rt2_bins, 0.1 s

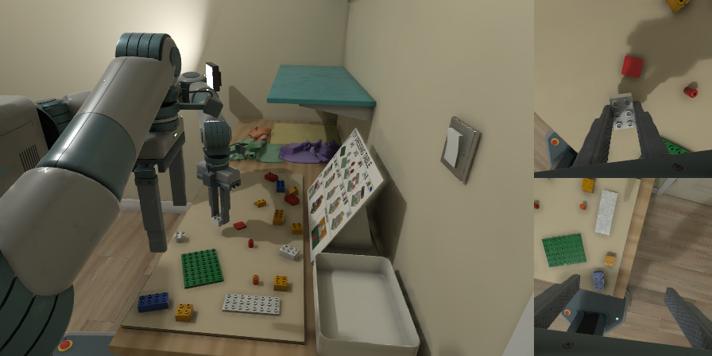R 497 -162 1069, 0 0 -100, 0 -100 0, 128. L 527 197 845, 0 0 -100, 79 -61 0, 30. Base. Camera 658 -642 1384, 1 90 -44, 100 0 2

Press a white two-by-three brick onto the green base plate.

0 128 128 128 128 128 128 0 125 112 127 129 128 106 255 128 128 128
